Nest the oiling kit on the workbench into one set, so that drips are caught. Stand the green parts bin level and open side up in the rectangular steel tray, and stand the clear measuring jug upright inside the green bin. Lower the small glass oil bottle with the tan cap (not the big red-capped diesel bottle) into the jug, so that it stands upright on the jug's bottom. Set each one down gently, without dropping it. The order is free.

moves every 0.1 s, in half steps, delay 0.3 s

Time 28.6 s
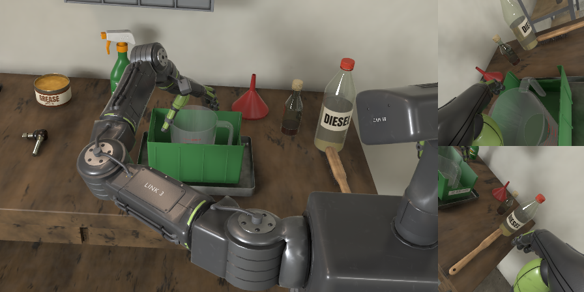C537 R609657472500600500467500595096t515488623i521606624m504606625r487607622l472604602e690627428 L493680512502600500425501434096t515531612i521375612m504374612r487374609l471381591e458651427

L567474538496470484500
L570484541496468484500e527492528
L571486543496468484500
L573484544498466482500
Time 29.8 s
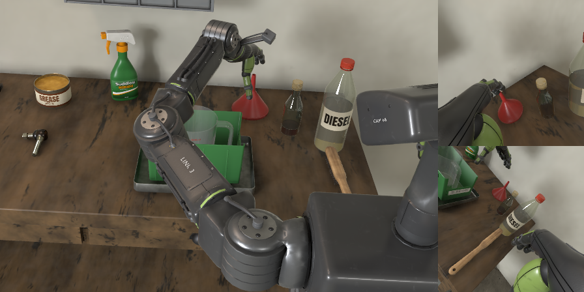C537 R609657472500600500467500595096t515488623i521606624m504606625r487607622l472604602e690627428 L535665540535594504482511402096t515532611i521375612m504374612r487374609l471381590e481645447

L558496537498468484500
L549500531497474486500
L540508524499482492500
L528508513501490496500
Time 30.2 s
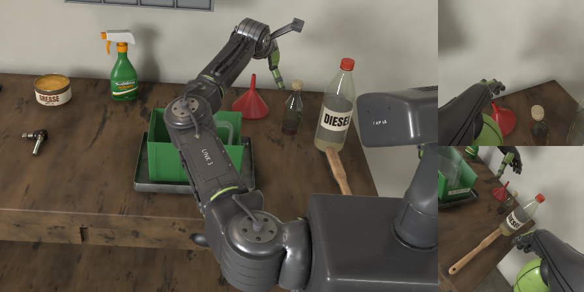C537 R609657472500600500467500595096t515488623i521606624m504606625r487607622l472604602e689627428 L551664550544589511507509401096t515532611i521375612m504374612r487374609l471381590e494642454

hold
L499498498
hold
hold
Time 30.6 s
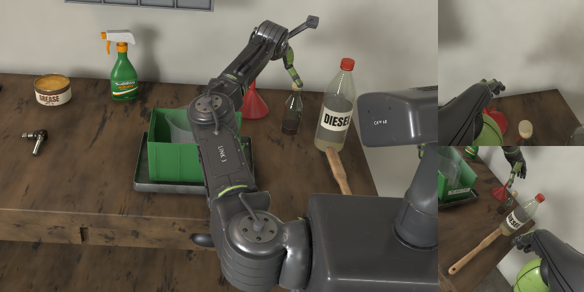C537 R609657472500600500467500595096t515488623i521606624m504606625r487607622l472604602e689627428 L559666555548587515519507402096t515532611i521375612m504374612r487374609l471381590e505642457

hold
hold
L497500497
hold
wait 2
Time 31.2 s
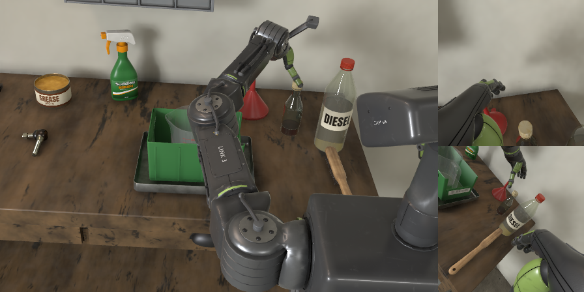C537 R609657472500600500467500595096t515488623i521606624m504606625r487607622l472604602e689627428 L559666555548587516519507402096t515532611i521375612m504374612r487374609l471381590e505642457

L505510502t500493506i500513509m500512509r500512509l501512510
L511526507t500488508
L517536507i500513509m500512509r500512508l500512510
L518538504t500492504i500513507m500513507r500513506l500511507
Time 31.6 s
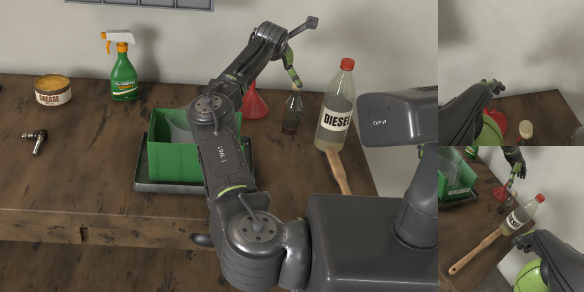C537 R609657472500600500467500595096t515488623i521606624m504606625r487607622l472604602e689627428 L558666556548586516519507402096t515532611i521376612m504375612r487374609l471381590e505642457

L518534502i500513505m500513504r500512504l500510505
L511526500t500496502i500514503m500513502r500511503l500507504
L506512498t500493503i500510500m500512500r500511501l500507503
Lt500488504i500511500m500512500r500513500l500504502
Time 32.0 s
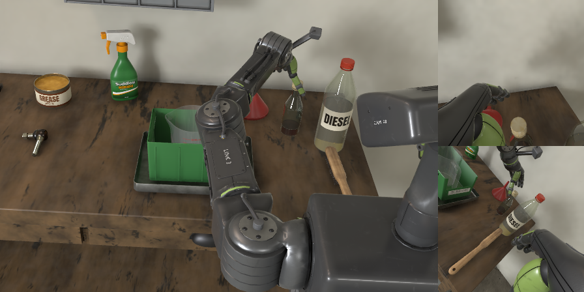C537 R609657472500600500467500595096t515488623i521606624m504606625r487607622l472604602e689627428 L562673557548587516519507402096t515520619i521390622m504389623r487389619l472396603e509646458

Lt500489503i500511500m500512500r500512500l500508503
Lt500491502i500506500m500512500r500512500l500509502
Lt500491501i500505500m500505500r500505500l500507501
Lt500487500i500504500m500505500r500505500
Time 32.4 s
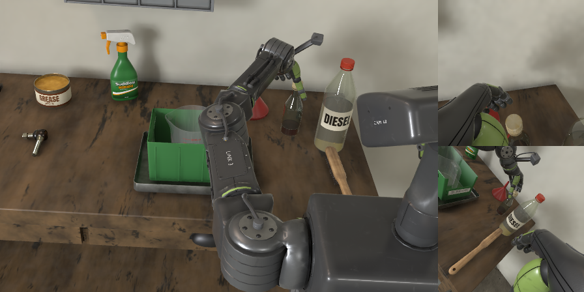C537 R609657472500600500467500595096t515488623i521606624m504606625r487607622l472604602e689627428 L564677558548587516519507402087t515510623i521409625m504407625r487407621l472407608e511648458

Lt500495500i500505500m500505500r500505500l500503500
Lt500496500i500505500l500505500
Lt500495500i500505500m499505500r500505500
Lt500495500i500505500m499505500r500505500l500504500
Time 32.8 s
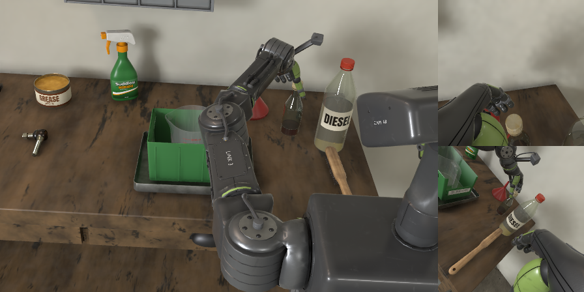C537 R609657472500600500467500595096t515488623i521606624m504606625r487607622l472604602e689627428 L564677558548587516519507402065t515496625i521416625m504416625r487415622l473415609e511648458

Lt500495500i500505500m500505500r500505500l500504500
Lt500495500i500505500m500505500r500505500l500504500
Lt500495500i500505500m500505500r500505500l500504500
Lt500495500i500505500m500505500r500505500l500504500
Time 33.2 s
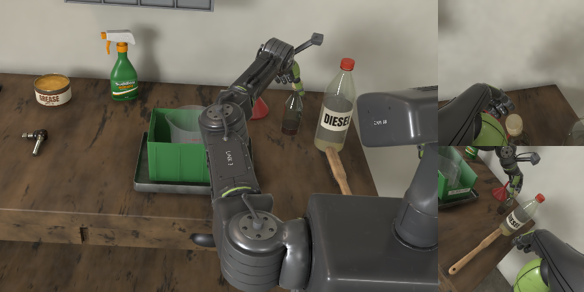C537 R609657472500600500467500595096t515488623i521606624m504606625r487607622l472604602e689627428 L564677558548587516519507402056t515492625i521421625m504422625r487421622l473420609e511648458

Lt500495500i500505500m500505500r500505500l500504500
Lt500494500i500505500m500505500r500505500l500504500
Lt500494500i500505500m500505500r500505500l500505500
Lt500494500i500505500m500505500r500505500l500505500
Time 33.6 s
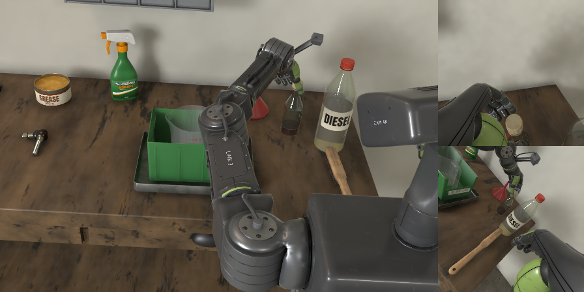C537 R609657472500600500467500595096t515488623i521606624m504606625r487607622l472604602e689627428 L564677558548587516519507402043t515486624i521428625m504429625r487428622l473426609e510648458

Lt500494500i500505500m500505500r500505500l500505500
Lt500494500i500505500m500505500r500505500l500505500
Lt500494500i500506500m500505500r500505500l500505500
Lt500499500i500501500m500505500r500505500l500505500
